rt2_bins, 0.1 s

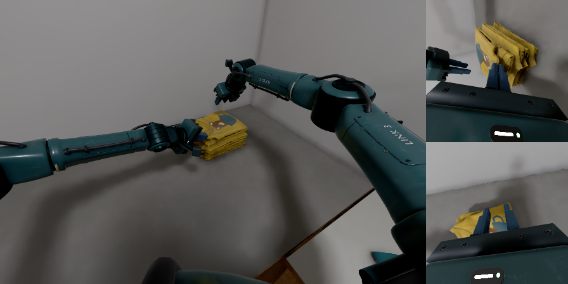R 763 -223 943, 62 16 -76, 29 -96 3, 30. L 600 -109 891, 53 -69 -50, -2 57 -82, 2. Base. Head -14 39. Camera 112 -21 1265, 75 -19 -63, -25 -97 0

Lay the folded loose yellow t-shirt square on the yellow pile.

0 128 128 128 128 128 128 185 127 130 127 128 128 128 255 128 128 128 128 128
